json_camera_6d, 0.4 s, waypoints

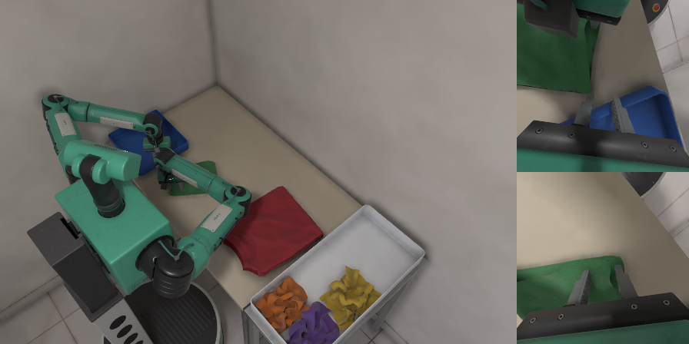R -362 75 1874, 5 61 79, -100 10 -1, 40. L -434 -54 1906, 1 68 73, -100 7 -5, 30. Base. Camera 1543, 0 -61 -79
{"right": {"position": [-0.362, 0.075, 1.874], "rotation": [0.086, 0.787, -0.612, -0.995, 0.098, -0.013], "gripper": 0.040}, "left": {"position": [-0.434, -0.054, 1.906], "rotation": [0.084, 0.726, -0.682, -0.996, 0.072, -0.047], "gripper": 0.030}, "base": [0.000, 0.000, 0.000]}

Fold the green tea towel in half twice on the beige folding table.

{"right": {"position": [-0.362, 0.077, 1.877], "rotation": [0.085, 0.787, -0.611, -0.995, 0.098, -0.013], "gripper": 0.040}, "left": {"position": [-0.434, -0.054, 1.906], "rotation": [0.084, 0.726, -0.682, -0.996, 0.072, -0.047], "gripper": 0.031}, "base": [0.000, 0.000, 0.000]}
